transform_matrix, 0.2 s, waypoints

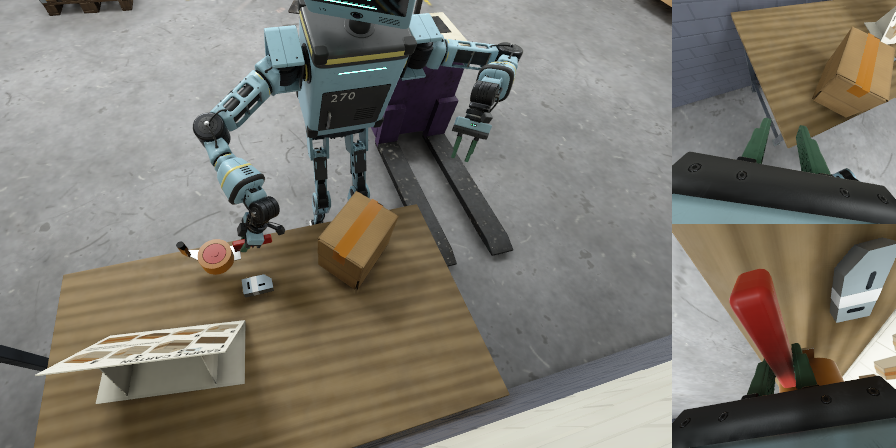R 485 -511 99, -1 -46 -89, 100 0 -1, 22. L 450 265 314, 52 -37 -77, -58 -82 0, 35. Base. Camera 1080 -409 1115, -50 19 -84, 28 96 5
right matrix: 0.002 1.000 -0.008 0.485 0.889 -0.005 -0.458 -0.511 -0.458 -0.006 -0.889 0.099; gripper: 0.022
left matrix: 0.627 -0.577 0.524 0.450 -0.439 -0.817 -0.374 0.265 0.643 0.004 -0.766 0.314; gripper: 0.035
base: 0.000 0.000 0.000

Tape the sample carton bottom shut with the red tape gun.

right matrix: 0.004 1.000 -0.005 0.484 0.884 -0.006 -0.467 -0.510 -0.467 -0.002 -0.884 0.102; gripper: 0.000
left matrix: 0.627 -0.577 0.524 0.450 -0.439 -0.817 -0.374 0.266 0.643 0.004 -0.766 0.313
